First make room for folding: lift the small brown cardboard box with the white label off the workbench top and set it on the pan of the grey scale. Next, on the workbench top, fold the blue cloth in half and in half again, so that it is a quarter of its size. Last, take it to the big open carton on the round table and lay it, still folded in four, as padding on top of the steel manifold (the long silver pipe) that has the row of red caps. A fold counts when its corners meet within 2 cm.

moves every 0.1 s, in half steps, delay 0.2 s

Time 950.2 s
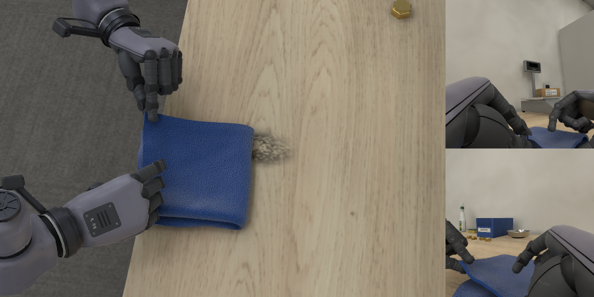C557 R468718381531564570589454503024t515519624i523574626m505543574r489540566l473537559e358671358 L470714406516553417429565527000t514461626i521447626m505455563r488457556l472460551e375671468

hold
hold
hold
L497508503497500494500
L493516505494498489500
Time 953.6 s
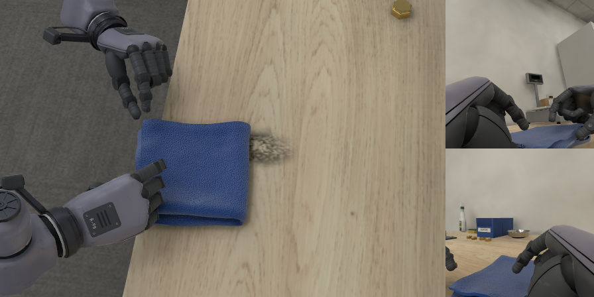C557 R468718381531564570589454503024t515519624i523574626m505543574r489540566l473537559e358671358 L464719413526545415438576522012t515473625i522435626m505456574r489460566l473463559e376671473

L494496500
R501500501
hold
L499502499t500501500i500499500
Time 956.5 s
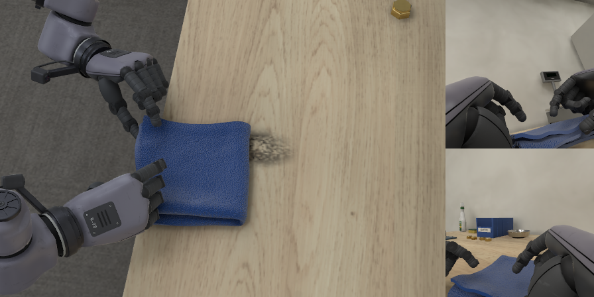C557 R468718381531564570589454503024t515519624i523574626m505543574r489540566l473537559e358671358 L467721406547546425443581513031t515485625i523421626m505456574r489460566l473463559e372672466

L513482498502510518500
L518482498502510518500
L521484495502510518500
L522488493502510518500
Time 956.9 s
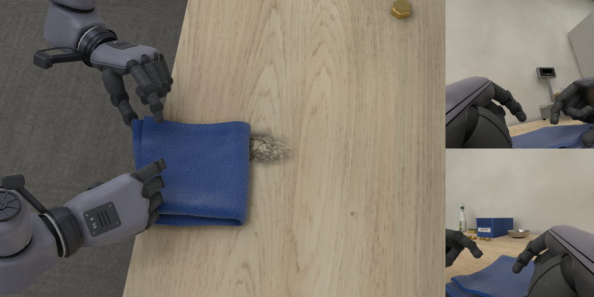C557 R468718381531564570589454503024t515519624i523574626m505543574r489540566l473537559e358671358 L469717405538551423436575517031t515485625i523421626m505456574r489460566l473463559e369672466

L522492496504508517500
L521496498504508517500
L513498498
L504500498502502504500
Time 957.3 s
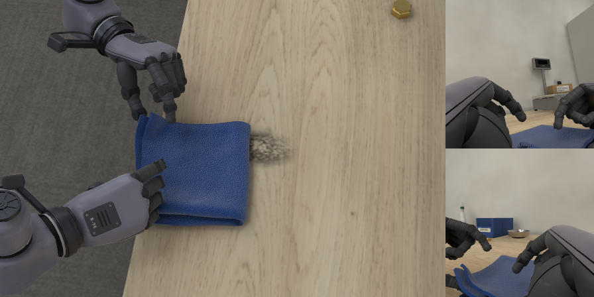C557 R468718381531564570589454503024t515519624i523574626m505543574r489540566l473537559e358671358 L473715404526556422429566523031t515485625i523421626m505456574r489460566l473463559e372672464

hold
hold
hold
hold
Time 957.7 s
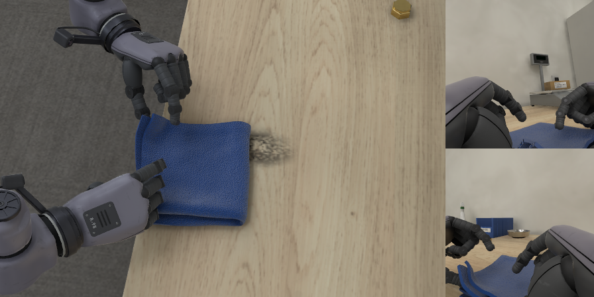C557 R468718381531564570589454503024t515519624i523574626m505543574r489540566l473537559e358671358 L474715404523558422427563525031t515485625i523421626m505456574r489460566l473463559e374672463

L501500499500504508500t500495500i500503500
L504502498501506517500t500493500i500505500
L504502498504508522500
L501506499505506521500t500495500i500505500
L500508500505506521500t500496500i500505500
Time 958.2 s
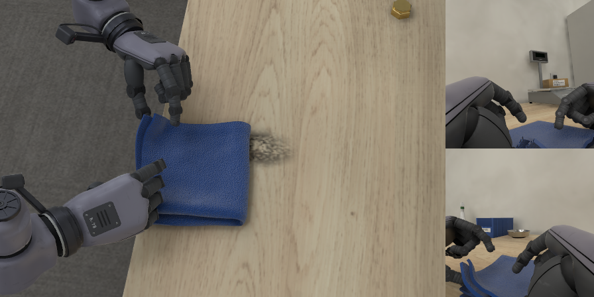C557 R468718381531564570589454503024t515519624i523574626m505543574r489540566l473537559e358671358 L474715403518559421424559527027t515482625i523424626m505456574r489460566l473463559e375671462

L500508500505506521500t500496500i500505500
L500506500505508521500t500495500i500505500
L500506500504506520500t500495500i500505500
L497504500504504514500t500495500i500505500
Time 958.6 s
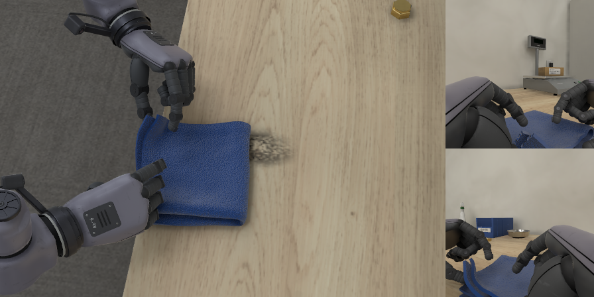C557 R468718381531564570589454503024t515519624i523574626m505543574r489540566l473537559e358671358 L473717403505563423417546532018t515476625i523430626m505456574r489460566l473463559e377671461

L496502502t500495500i500505500
L493502502t500495500i500505500
L494504503t500495500i500505500
L494502503t500495500i500505500
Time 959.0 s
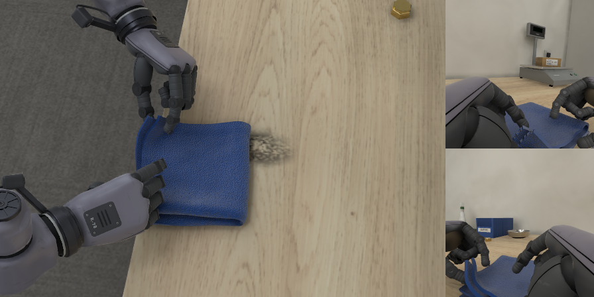C557 R468718381531564570589454503024t515519624i523574626m505543574r489540566l473537559e358671358 L473718404496565424414537536009t515470625i522436626m505456574r489460566l473463559e379671460

L494502503t500495500i500506500
L493502502t500495500i500506500
L493504502t499494500i499506500
L493502502t499494499i499507499
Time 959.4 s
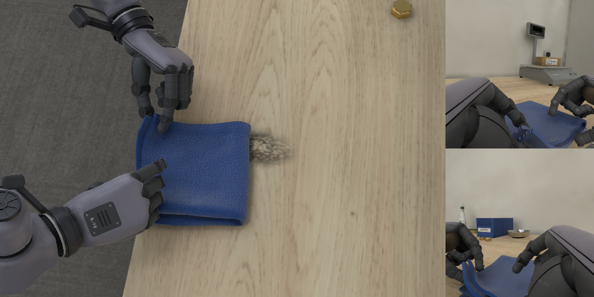C557 R468718381531564570589454503024t515519624i523574626m505543574r489540566l473537559e358671358 L471718404496565424414537536001t515465625i521442626m505456574r489460566l473463559e378671460

L494502503t500492499i499508498
L494502503t500491499i499508498
Lt501492498
Lt502486495i499514495m500500497r500500498l500499498
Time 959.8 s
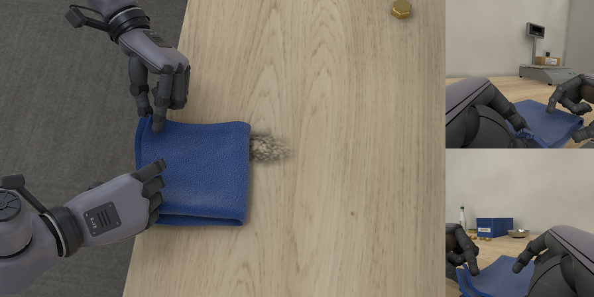C557 R468718381531564570589454503024t515519624i523574626m505543574r489540566l473537559e358671358 L470719405497565424414537536000t514463626i521445627m505456574r489460566l473463559e376671461

Lt502482494i498518493r500500497l500500497
Lm500500497
Lm500500497r500500497l500500498
Lm500500497r500500497l500500498
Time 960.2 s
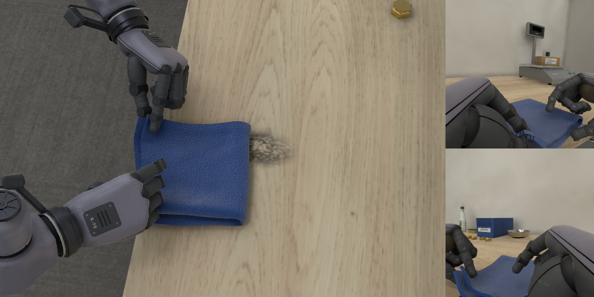C557 R468718381531564570589454503024t515519624i523574626m505543574r489540566l473537559e358671358 L470719405497565424414537536000t514462626i521446627m505456572r489460564l473462558e376671461

Lm500500497l500500498
Lm500500497r500500497l500500498
L503500497m500500497l500499498 B499501500
L505500491m500500497r500499497l500499498 B497503500
L511500485m500500497l500499498 B494506500
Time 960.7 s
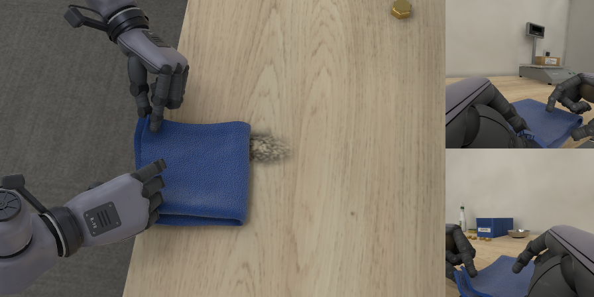C557 R468718381531564570589454503024t515519624i523574626m505543574r489540566l473537559e358671358 L470719405496565424414537536000t514462626i521446627m505456568r489460560l473462554e376671461

L513500482 B492508500
L515500481m500499498r500499499l500499499 B490510500
L516500479l500499499 B490510500
L516500479r500499499 B490510500
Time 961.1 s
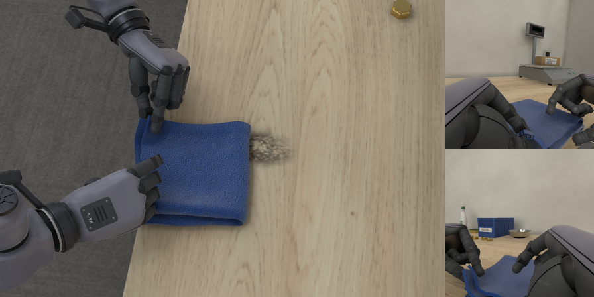C557 R466718383531564570589454503024t515519624i523574626m505543574r489540566l473537559e356671360 L470719404496565424414537536000t514462626i521446627m505456564r488459557l473461552e376671461

L514500478r500499499l500499499 B491509500
L513498482 B492507500
L509500487 B494505500
hold
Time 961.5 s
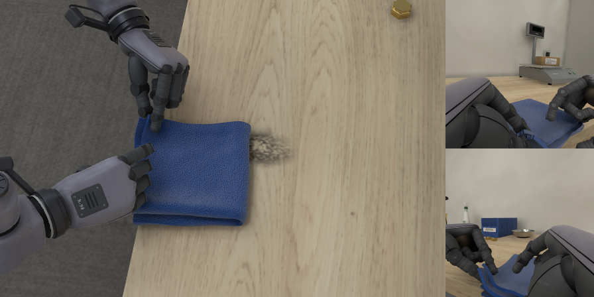C557 R463718388531564570589454503024t515519624i523574626m505543574r489540566l473537559e353671365 L470719405496565424414537536000t514462626i521446627m505455563r488458556l472460551e377670462

hold
L501500499
hold
hold
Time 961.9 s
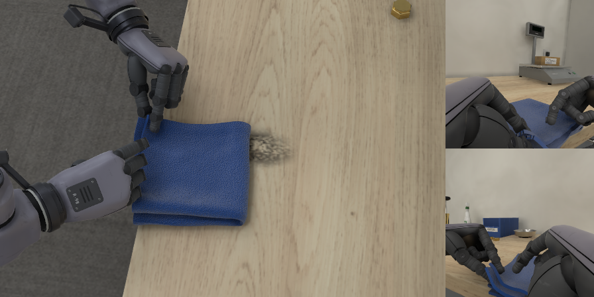C557 R461718390531564570589454503024t515519624i523574626m505543574r489540566l473537559e352671367 L470719405496565424414537536000t514462626i521446627m505455563r488457555l472460551e377669462

hold
R504498504501498501500 L501490499
R509498508500494503500 L503480500501500499500
R512496508500492503500 L508474500
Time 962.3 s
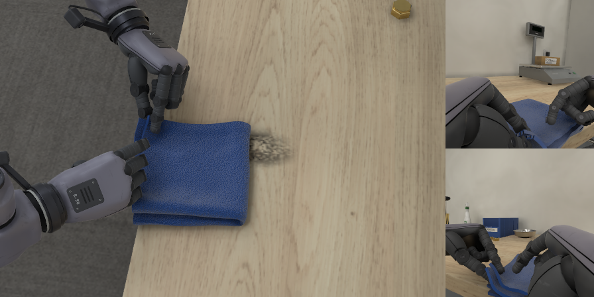C557 R462718390530564571589454503024t515519624i523574626m505543574r489540566l473537559e352671367 L470719405496565424414537536000t514462626i521446627m505455563r488457555l472460551e377669462

R512496508502492504500 L511474499
R510496509502492504500 L514474496
R512496511502492504500 L513476495
R512494511501492501500 L511480497
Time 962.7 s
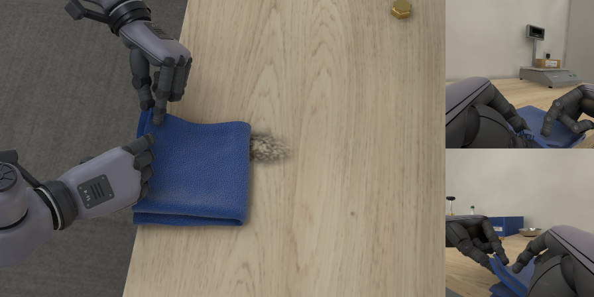C557 R464718392525564573590456508024t515519624i523574626m505543574r489540566l473537559e356670366 L471714404497566425414537536000t514462626i521446627m505455563r488457555l472460551e376670462

R510496509500494503500 L507488498
R506498505500496503500
hold
hold
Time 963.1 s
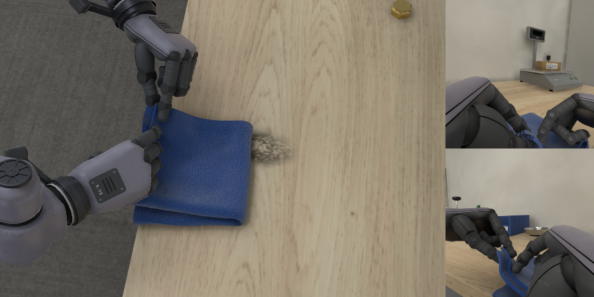C557 R466717394520564574590458512024t515519624i523574626m505543574r489540566l473537559e360669366 L473711404497566425415537536000t514462626i521446627m505455563r488457555l472460551e377669461

hold
hold
R503500500503500494500t500503500i499496500
R506498500504500487500t500505500i499495500
R508498500503500484500i499495500 L500500500
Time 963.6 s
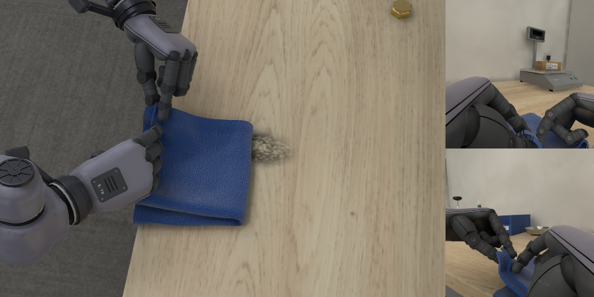C557 R466717394520564574590458512024t515519624i523573626m505543574r489540566l473537559e361669366 L473711404497566425415537536000t514462626i521446627m505455563r488457555l472460551e377669461

R507498501504500487500t500504500i499494500
R507498501502500491500t500504500i499495500
R506498500t500504500i499495500
R504498501t500504500i499494500
